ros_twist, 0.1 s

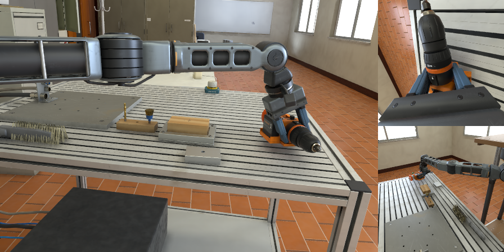R 675 -763 65, 7 -44 -90, -17 88 -44, 54. Camera -102 -499 343, 94 3 -33, 5 -100 4

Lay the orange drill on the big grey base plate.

twist: {linear: {x: 0.123, y: 0.152, z: 0.068}, angular: {x: 0.03, y: 0.06, z: 0.19}}
gripper: {position: 0.044}
